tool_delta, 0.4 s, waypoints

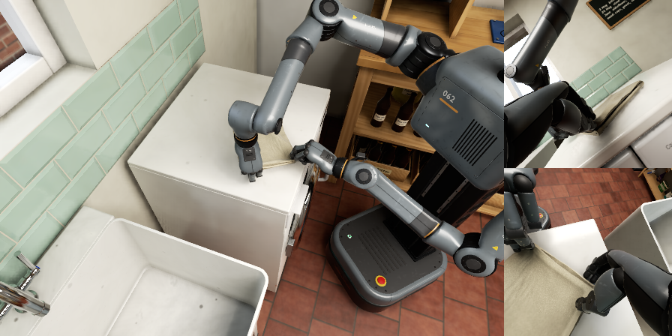R -12 782 613, -9 84 53, 17 54 -83, 40, tips 17 18 124, 26 75 125, 6 75 125, -13 40 67. L 133 784 644, -64 67 37, 59 74 -33, 0, tips 17 -37 125, 24 -52 125, 6 -52 126, -14 -43 56. Camera 825, -1 80 60, 100 2 0

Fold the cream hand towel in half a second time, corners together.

R500494498500500500499t500500500i500500500m500500500r500500500 L498495499t501484495i499509497m500508496r500501500
